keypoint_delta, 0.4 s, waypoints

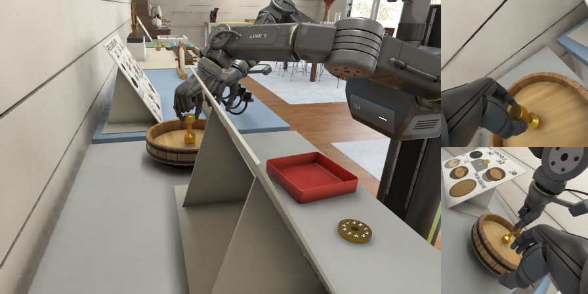R 8 259 868, -21 94 -26, -59 -34 -74, 44, tips 13 11 105, 18 67 106, 4 67 105, -11 68 102, -23 70 92. L -77 255 761, 0 100 0, 89 0 46, 15, tips 13 -20 104, 12 -57 105, 6 -38 53, -8 -35 47, -18 -35 43. Base. Camera 366, 0 41 91, 100 -1 0

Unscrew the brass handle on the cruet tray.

R501499500502502503497499496t499500500i500500499m500501500r500499500l500500500 L500500500504500502496500498t500503500i500497500m500500500r499499499l500501501 B500500500
